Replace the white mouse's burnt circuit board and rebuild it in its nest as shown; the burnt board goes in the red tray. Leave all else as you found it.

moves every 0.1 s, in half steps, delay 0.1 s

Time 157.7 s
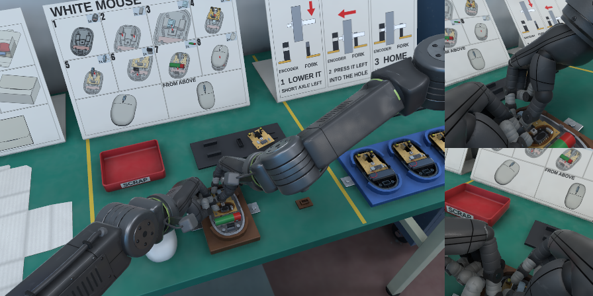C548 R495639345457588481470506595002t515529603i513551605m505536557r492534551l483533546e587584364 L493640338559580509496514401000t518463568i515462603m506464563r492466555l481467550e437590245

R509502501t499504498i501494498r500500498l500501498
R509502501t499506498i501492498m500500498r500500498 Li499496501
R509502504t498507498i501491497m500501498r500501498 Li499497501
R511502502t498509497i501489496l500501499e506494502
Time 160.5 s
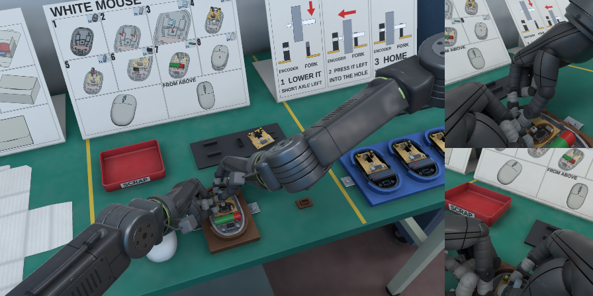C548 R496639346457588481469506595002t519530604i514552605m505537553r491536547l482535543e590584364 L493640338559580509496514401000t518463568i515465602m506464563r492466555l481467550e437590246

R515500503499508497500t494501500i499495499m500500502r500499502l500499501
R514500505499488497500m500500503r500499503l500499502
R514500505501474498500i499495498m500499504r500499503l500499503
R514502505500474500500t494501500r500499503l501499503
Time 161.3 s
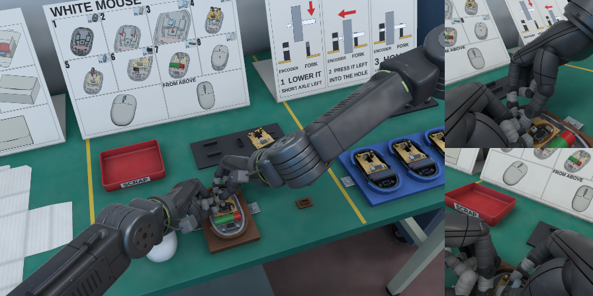C548 R496639346459588477461506592003t520529605i514553606m505537559r492534553l482533547e591580364 L493641338559580509496514401000t518463568i515465602m506464563r492466555l481467550e437591246

hold
Rr500500501 Li500501499
Rm500500501
Li500501500
Li500501500
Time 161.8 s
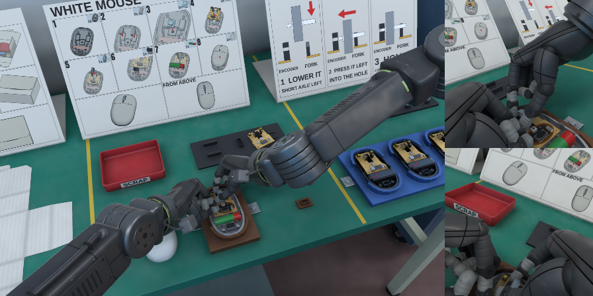C548 R497639346459588477462506592005t521528605i513555606m505537561r492534554l482533549e591580364 L493641338559580509496514401000t518463568i515465602m506464563r492466555l481467550e437591246

R507500500 Li500501500
R503498499500506500500t490501499 Li500501499
R499498497500510500500 Li500500499
R497498498500514500500 Li500499500
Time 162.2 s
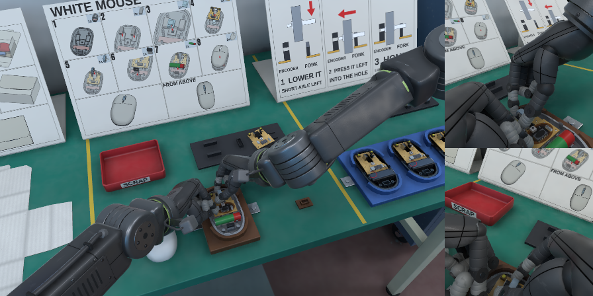C548 R497639346458588478463506593006t522527605i513554606m505537561r492534554l482533549e591580364 L493641338559581509496514401000t518464568i516466602m506464563r492466555l481467550e437591245

R495498497500512500500 L506508499i499498500
R497498498500508500500 Li499497501
R501498498500504500500 Li499496501
Li499495501
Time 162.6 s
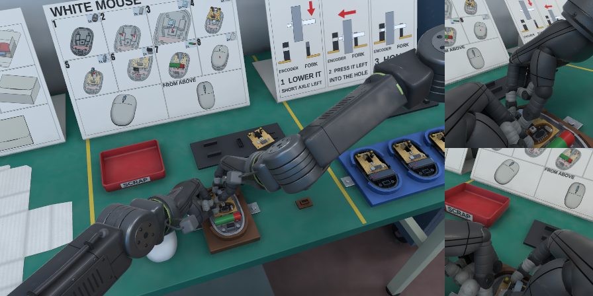C548 R495639346457588481470506595005t516527605i513553606m505537561r492534554l482533549e587580364 L494641338559581509496514401000t518464568i516466602m506464563r492466555l481467550e437591245

hold
Li498494502
hold
R503498499497500498500t496499500i500499499m500500501r500500501l500500501 Li498493502
R503496499494500498500t497495500i500503499 Li498493502
R503496502492500497500t497494500i500504499 Li498492502
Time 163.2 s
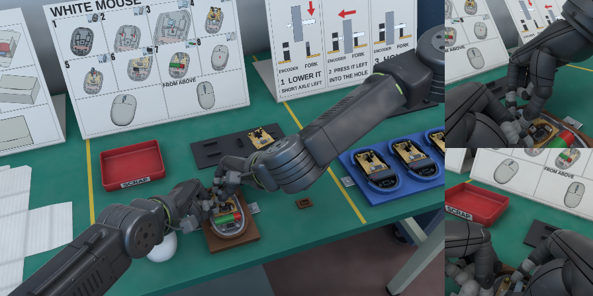C548 R495639346458588480470507595006t516527605i513554606m505537562r492534555l482533550e587580364 L493641338559581509496514401000t518464568i515465603m506464563r492466555l481467550e437591245

R505494503491500499500t497494500i500504500 Li498491503
R505496503492500497500
R507498505494500498500 Li497490503
R508500503494500498500
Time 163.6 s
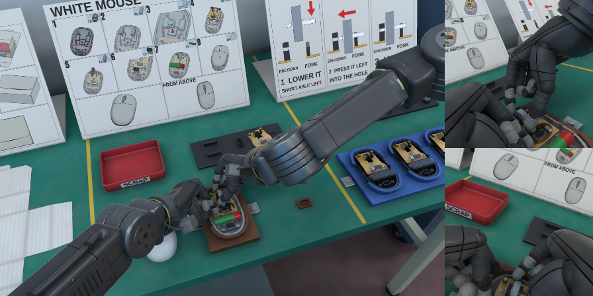C548 R496638346459588476470512595014t512521605i513558606m505537562r492534555l482533550e588580364 L493641338559581509496514401000t518464568i515465603m506464563r492466555l481467550e437591245

R508500503 Li497489503
R506502502496500499500
R504504501 Li497488503
hold
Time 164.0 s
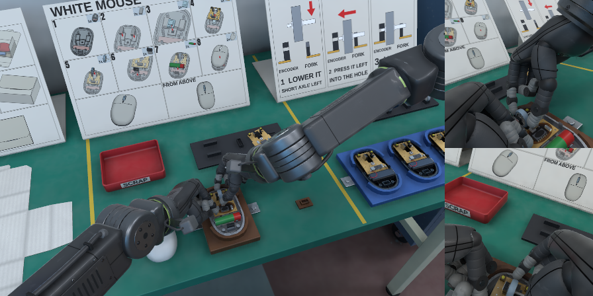C548 R497638346459588474470514594015t512520605i513558606m505537562r492534555l482533550e589580364 L493640338559581509496514401000t518464568i515465603m506464563r492466555l481467550e437591245

Li497487504
hold
Li496486504
Li496483504
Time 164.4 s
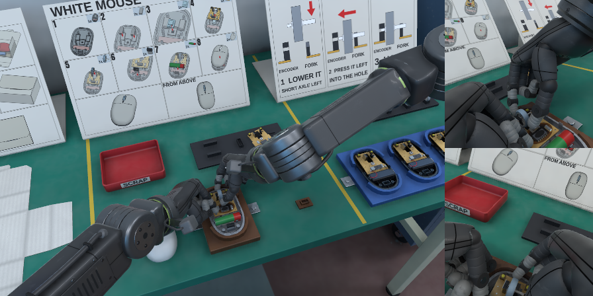C548 R497639346460588473470515594015t512520605i513558606m505537562r492534555l482533550e589580364 L493640338559581509496514401000t518463568i515464603m506464563r492466555l481467550e437591245

Rt500505500i500495500
Rt500506500i500494500 Li496482504
Rt500506500i500496500 L506508502i496482504
Rt500502500i500496499
Rt501512496i502484495m500500499r500500499l500500499 Li496482504
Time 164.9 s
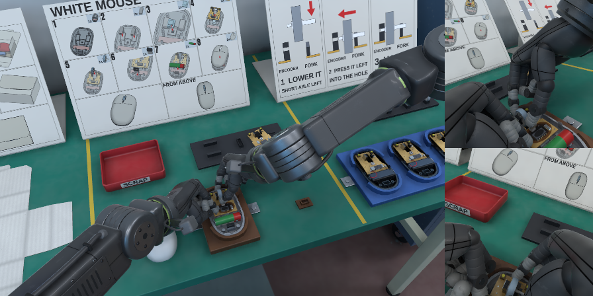C548 R497639346460588474470515594010t512524605i513556606m505537562r492534555l482533550e589580364 L493640338559581509496514401000t518463568i515463603m506464563r492466555l481467550e437591245

Rt502523491i504474490m500500497r500500497l500500498 Li496481504
Rt504529487i506469486l501500498
Ri505469485m500500497l501500498 Li495480504
Rm500500497r500500498l501500498
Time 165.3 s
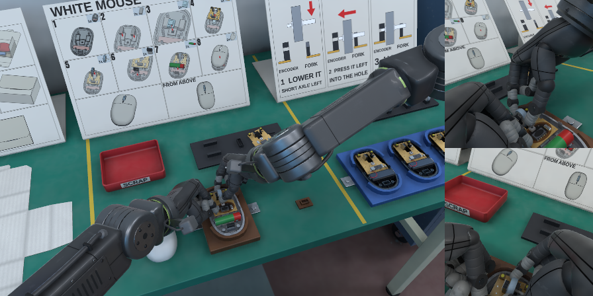C548 R497639346460588474470515594007t513526604i514554606m505537559r492534553l482533548e589580364 L493640338558581509496514401000t518463568i515463604m506464563r492466555l481467550e437591245

Rr500500498l500500498 Li495479504
Rm500500497r500500498l500500498 Li495478504
hold
Rm500500498r500500498l500500498 Li495477504
R499502497m500500498
R498504496 Li495476504
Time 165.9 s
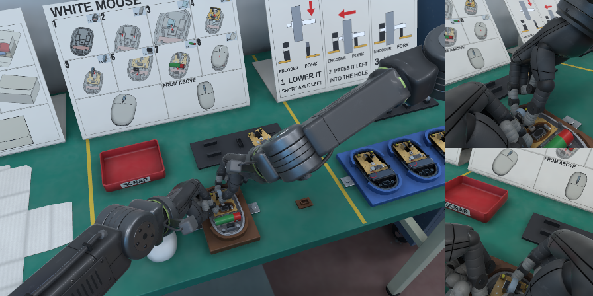C548 R497638346460588474470515594007t513526604i513554606m505537555r492534549l482533545e589580364 L493640338559581509496514401000t518463568i515462604m506464563r492466555l481467550e437591245

R497504493m500501498r500501498l500501499
R497506493 Li495475504
R496508492
R494508491 Li494474504
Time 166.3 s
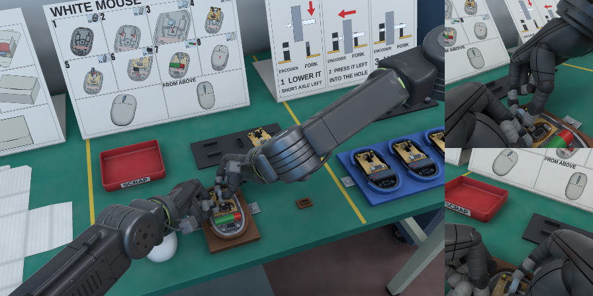C548 R496638346459588474471514594007t512527604i513555606m505538553r492535547l482534543e589580364 L493640338558581509496514401000t518463568i515463604m506464563r492466555l481467550e437591245

Li494473504
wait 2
R499506494
R502504497
R504504501
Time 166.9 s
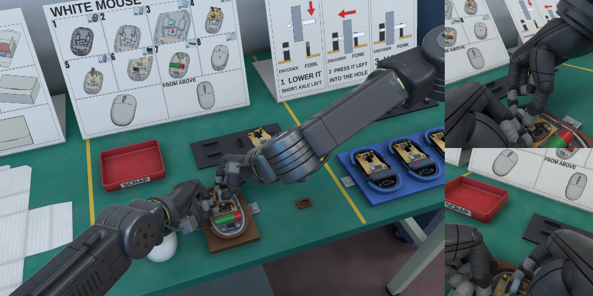C548 R496638346459588474471514595007t511527604i512555606m505538553r492535547l482534543e588580364 L493640338558581509496514401000t518463568i515462604m506464563r492466555l481467550e437591245

R506502502 Li494473504
Li494473504
hold
Li494473504
Li494472504
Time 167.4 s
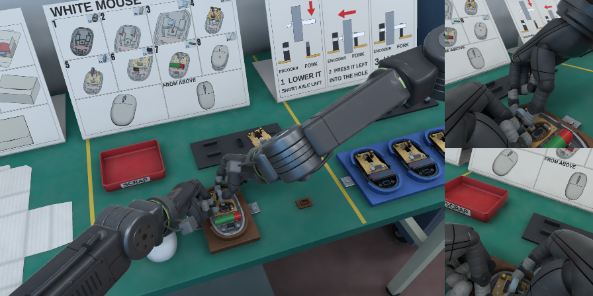C548 R497638346460588474470515594007t513527604i513555606m505538553r492535547l482534543e589580364 L493640338559581509496514401000t518463568i515461604m506464563r492466555l481467550e437591245

Li494473504
L502500501
Li495474504
hold
L501498506i495477503
L501494506i495478503
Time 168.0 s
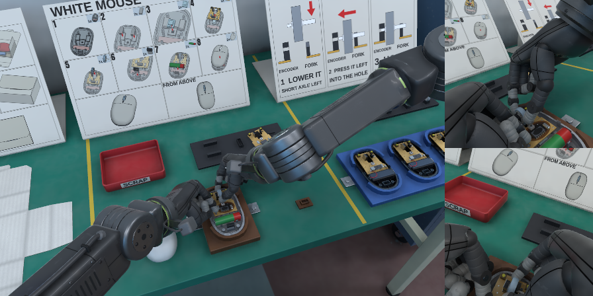C548 R497638346459588474470515594007t513527604i513555606m505538553r492535547l482534543e589580364 L493640337559581509496514401000t518463568i514459604m506464563r492466555l481467550e437591244

L498492511i496480504
L498496513
L497496515i500506500
L498498518i500505499
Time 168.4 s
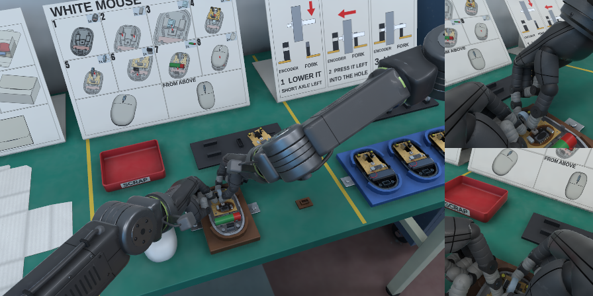C548 R497639346459587473470515594008t513526604i513555606m505538553r492535547l482534543e589580364 L493639339559581509496514401000t518463568i512446608m506464563r492466555l481467550e437590245

L498498518i500503499
L499498516i500502500
Li500502500
L501498506i500502500
